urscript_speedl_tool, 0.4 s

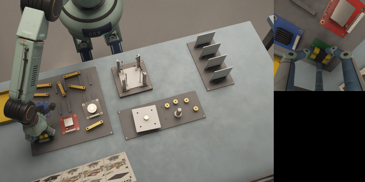R -378 1120 325, 0 100 0, 28 0 -96, 38, tips 0 -27 146, 23 13 146, -25 13 146. Base. Camera 1136, 0 91 41, 100 0 0

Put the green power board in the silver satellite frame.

speedl(in_tool([0.027, -0.013, -0.069, 0.00, 0.00, 0.00]), a=5)
rq_move(213)
set_thumb([0.000, 0.000, 0.000])
set_index([0.000, 0.000, 0.000])
set_middle([0.000, 0.000, 0.000])
set_base([0.000, 0.000, 0.000])
